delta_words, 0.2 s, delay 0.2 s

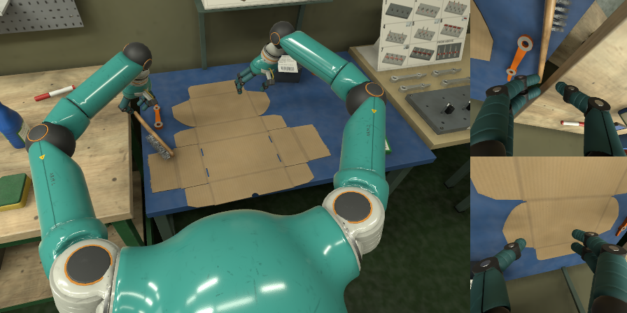R 74 649 830, -30 94 18, -92 -23 -32, 72, tips 0 -45 146, 12 44 147, -12 44 147. L -305 659 727, -27 94 21, -69 -4 -72, 23, tips 0 19 144, 12 -21 145, -12 -20 145. Base. Camera 1608, 2 78 63, 100 -3 0

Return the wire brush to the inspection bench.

R right 0 close 1t500500500i500500500m500500500 L right 10 down 18 away 2 tipaway 1 cw 6 tipleft 2 open 1t500503502i500501501m500499501 B500500500
